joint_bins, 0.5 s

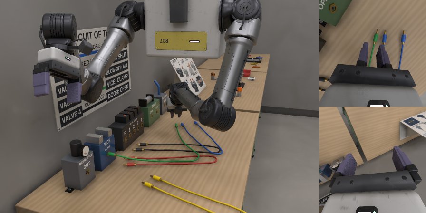R joints 48 7 -19 94 25 -107 120, 636 -133 392, 44 20 -87, 90 -9 43, 94. L joints 32 -5 -132 116 33 -62 -11, -110 -89 91, -49 -28 -83, -49 87 -1, 24. Torso joints 556. Base. Camera 1179 352 585, -88 -36 -32, -37 93 -2

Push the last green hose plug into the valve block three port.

128 128 128 128 128 128 128 255 112 131 129 106 133 133 98 65 128 128 128 128
